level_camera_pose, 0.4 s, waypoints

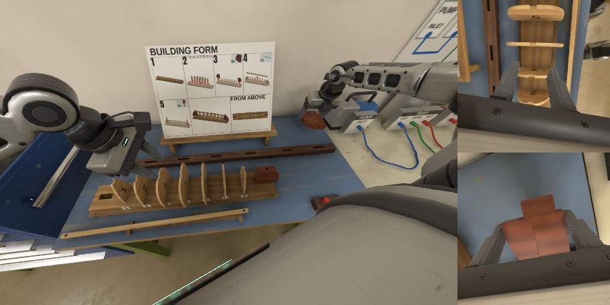R 355 419 535, 0 97 24, 100 0 -1, 81. L -183 315 210, 29 95 15, -8 18 -98, 40. Base. Head -25 52. Camera 505, 0 78 62, 100 0 0
R589605384500597524600500499081 L454579302529595515492518402040 B500500500 E500500

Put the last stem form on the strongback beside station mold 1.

R571596367502600507595500470071 L463570309559579517462546420040
